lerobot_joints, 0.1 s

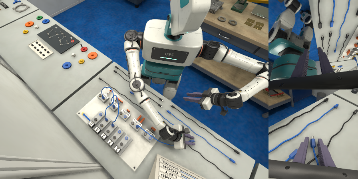R joints 73 -13 -85 31 -59 55 -71, 531 243 867, -9 76 -64, 99 13 0, 28. L joints 100 69 -97 118 -45 79 -76, 299 165 1006, -35 -57 -74, 86 -52 -1, 28. Torso joints 350. Base. Camera 737 -93 1767, -48 -9 -87, -19 98 0
{"right_j1.pos": 73.1, "right_j2.pos": -13.4, "right_j3.pos": -85.4, "right_j4.pos": 31.5, "right_j5.pos": -58.8, "right_j6.pos": 54.8, "right_j7.pos": -71.1, "right_grip.pos": 22, "left_j1.pos": 100.3, "left_j2.pos": 69.5, "left_j3.pos": -97.2, "left_j4.pos": 118.2, "left_j5.pos": -45.0, "left_j6.pos": 78.9, "left_j7.pos": -76.3, "left_grip.pos": 22, "t1.pos": 349.7, "forward.pos": 0.0, "left.pos": 0.0, "turn_left.pos": 0.0}

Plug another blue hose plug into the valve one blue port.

{"right_j1.pos": 73.0, "right_j2.pos": -12.5, "right_j3.pos": -85.9, "right_j4.pos": 33.4, "right_j5.pos": -59.3, "right_j6.pos": 53.1, "right_j7.pos": -69.1, "right_grip.pos": 33, "left_j1.pos": 100.3, "left_j2.pos": 69.5, "left_j3.pos": -97.2, "left_j4.pos": 118.2, "left_j5.pos": -45.0, "left_j6.pos": 78.9, "left_j7.pos": -76.4, "left_grip.pos": 22, "t1.pos": 349.7, "forward.pos": -0.1, "left.pos": 0.0, "turn_left.pos": 0.0}
